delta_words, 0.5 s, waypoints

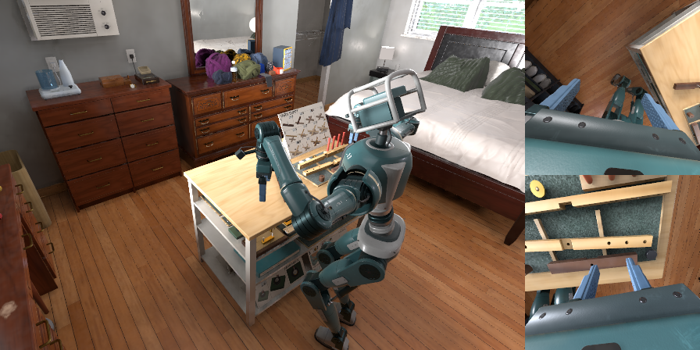R 589 818 1654, 0 100 0, 72 0 70, 49. L 24 591 817, 0 100 0, 14 0 99, 110. Base. Camera 978, 1 55 83, 100 -3 0

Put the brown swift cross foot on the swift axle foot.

R right 0 tipaway 0 L right 0 tipaway 0 B489459454
